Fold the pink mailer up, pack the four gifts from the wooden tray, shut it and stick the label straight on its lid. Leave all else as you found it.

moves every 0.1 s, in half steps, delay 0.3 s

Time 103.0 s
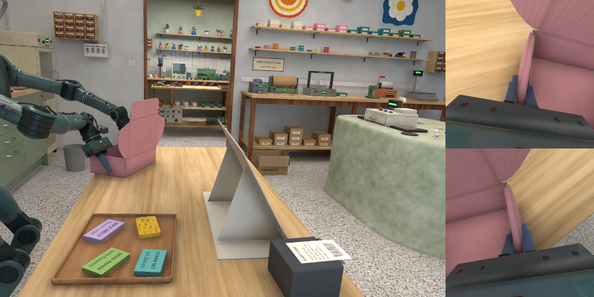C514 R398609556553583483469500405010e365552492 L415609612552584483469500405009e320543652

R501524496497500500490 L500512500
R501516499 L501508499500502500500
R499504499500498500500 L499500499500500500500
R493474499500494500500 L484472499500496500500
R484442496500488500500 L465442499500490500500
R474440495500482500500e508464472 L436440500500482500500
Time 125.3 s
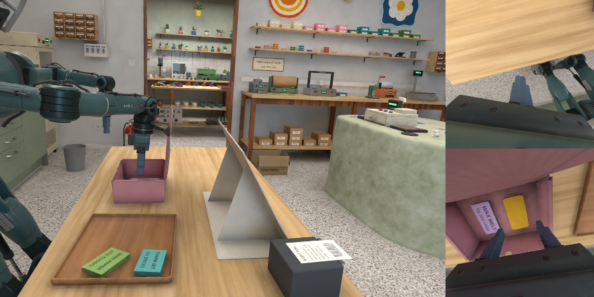C514 R436590512494600499519500402066e404530448 L375584611502600490471491405000e303524643

R504500364504462496500
R504502373503466497500
R508502377501468499500
R511504380503468497500e449498420
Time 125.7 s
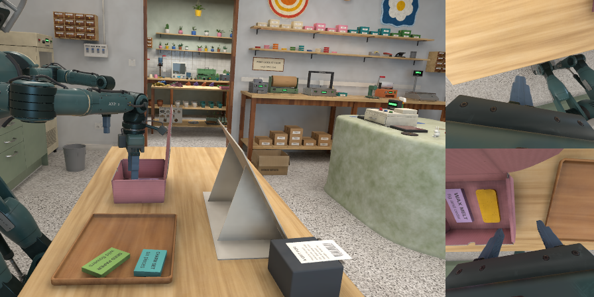C514 R436589488496600499540501408069e401526427 L375584611502600490471491405000e303524643

R509510381503468497500e445494424
R511514382501468496500
R514516382501468496500
R514514380501466496500
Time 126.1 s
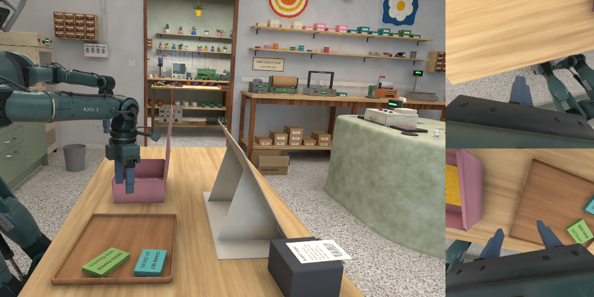C514 R437589461499600502561502421069e390527406 L375584611502600490471491405000e303524643

R514518377503466497500
R518518375503466497500
R518524375501466496500e464498474
R517526382501468496500
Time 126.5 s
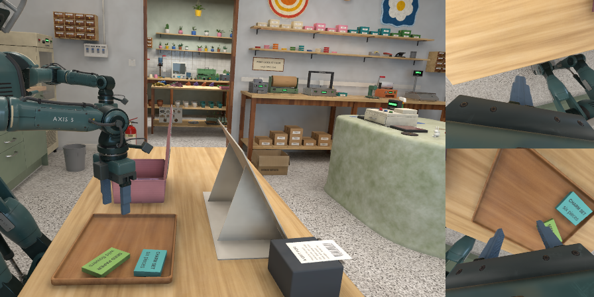C514 R439593435501600503579501438069e378527393 L375584611502600490471491405000e303524643

R510516426501480496500
R502506475
hold
hold
